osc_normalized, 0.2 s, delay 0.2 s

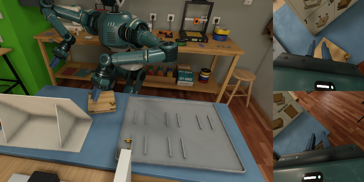R 463 -143 144, 75 0 -66, -1 -100 0, 22. L 464 279 107, 49 0 -87, -25 -96 -14, 22. Base. Camera 817 843 620, -63 -51 -59, -64 77 3

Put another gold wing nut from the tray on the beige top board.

[0.000, 0.000, 0.000, 0.000, 0.000, 0.000, 0.59, 0.012, 0.289, -0.038, 0.049, 0.166, -0.146, 0.60, 0.000, 0.000, 0.000]
